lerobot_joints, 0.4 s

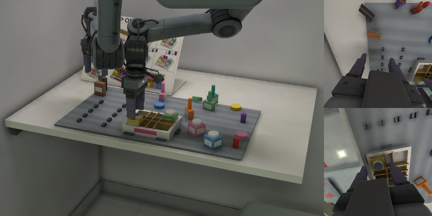R joints 35 -14 -88 68 -81 -55 105, 210 161 84, 0 1 -100, 89 -46 0, 66. L joints 8 1 4 91 3 -99 -45, 477 284 133, 0 0 -100, -61 -79 0, 66. Torso joints 585. Base. Camera -1319 312 767, 90 -14 -40, -14 -99 3
{"right_j1.pos": 35.5, "right_j2.pos": -14.4, "right_j3.pos": -88.2, "right_j4.pos": 68.4, "right_j5.pos": -81.0, "right_j6.pos": -54.6, "right_j7.pos": 104.5, "right_grip.pos": 71, "left_j1.pos": 7.9, "left_j2.pos": 1.1, "left_j3.pos": 3.9, "left_j4.pos": 91.0, "left_j5.pos": 3.4, "left_j6.pos": -99.1, "left_j7.pos": -44.9, "left_grip.pos": 71, "t1.pos": 585.0, "forward.pos": 0.0, "left.pos": 0.0, "turn_left.pos": 0.0}

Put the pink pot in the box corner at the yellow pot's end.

{"right_j1.pos": 44.2, "right_j2.pos": -8.2, "right_j3.pos": -98.5, "right_j4.pos": 83.8, "right_j5.pos": -83.5, "right_j6.pos": -45.1, "right_j7.pos": 129.0, "right_grip.pos": 71, "left_j1.pos": 7.9, "left_j2.pos": 1.1, "left_j3.pos": 3.9, "left_j4.pos": 90.9, "left_j5.pos": 3.4, "left_j6.pos": -99.0, "left_j7.pos": -45.0, "left_grip.pos": 71, "t1.pos": 585.5, "forward.pos": 0.1, "left.pos": 0.1, "turn_left.pos": 0.0}
